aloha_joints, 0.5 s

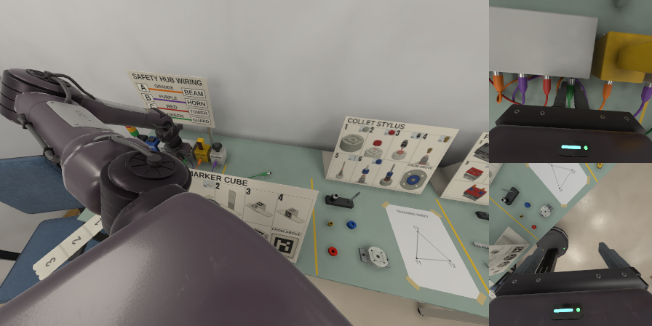R joints -16 146 26 94 -83 52 119, 458 -336 457, 0 0 -100, 0 -100 0, 110. L joints 59 108 -105 90 -36 5 113, 229 660 44, 15 12 -98, 60 -80 0, 13. Torso joints 841. Base. Head 49 52. Camera 103 59 685, 41 47 -79, 75 -66 0
[1.031, 1.891, -1.824, 1.578, -0.621, 0.082, 1.965, 0.12, -0.287, 2.542, 0.447, 1.638, -1.447, 0.908, 2.075, 1.00, 0.841, 0.000, 0.000, 0.000, 0.851, 0.902]

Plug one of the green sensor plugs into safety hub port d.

[1.033, 1.853, -1.808, 1.525, -0.635, 0.097, 1.962, 0.00, -0.296, 2.548, 0.450, 1.631, -1.445, 0.911, 2.076, 1.00, 0.841, 0.000, 0.000, 0.001, 0.849, 0.902]
